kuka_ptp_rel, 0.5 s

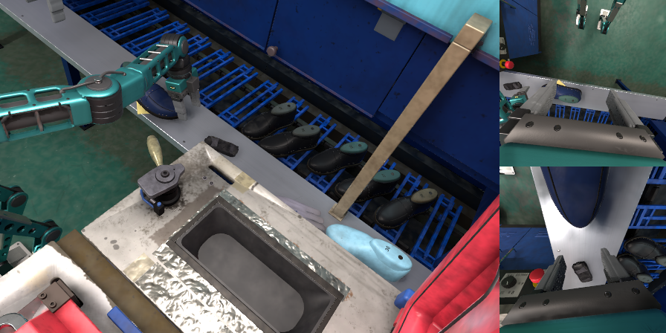R joints 86 25 -93 43 -105 86 -82, 630 -316 76, 6 -27 -96, 98 21 0, 66. L joints 116 2 -79 72 -68 108 -104, 407 -47 353, 0 0 -100, 0 100 0, 94. Torso joints 176. Camera 24 -863 860, 57 27 -78, 61 -77 18

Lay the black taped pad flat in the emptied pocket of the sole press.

R: PTP_REL {A1 -0.01, A2 6.25, A3 -0.57, A4 -5.57, A5 -0.87, A6 -5.71, A7 -17.29}
